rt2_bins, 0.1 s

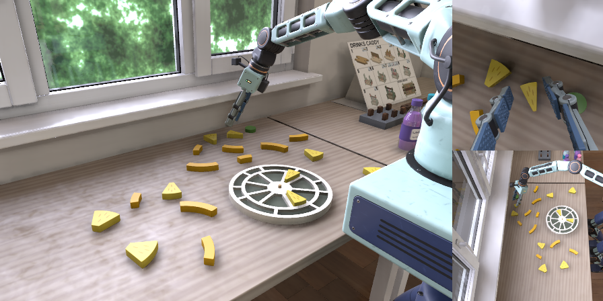R 768 -154 73, 34 24 -91, 55 -83 -1, 52. Base. Camera -126 521 466, 74 -53 -42, -58 -81 0

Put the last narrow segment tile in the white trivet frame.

0 129 129 124 128 128 128 158 128 128 128
